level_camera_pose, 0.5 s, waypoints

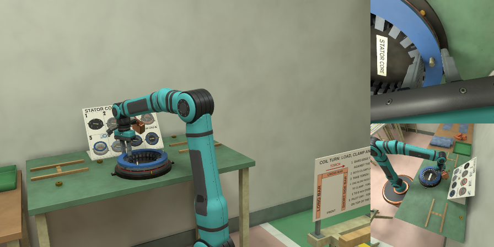R -329 573 1745, 1 100 0, -81 1 59, 30. Base. Camera 641, -1 24 97, 100 5 0
R418643686501600500419501559030 B500500500

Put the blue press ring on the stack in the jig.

R418644686503600499419503558020
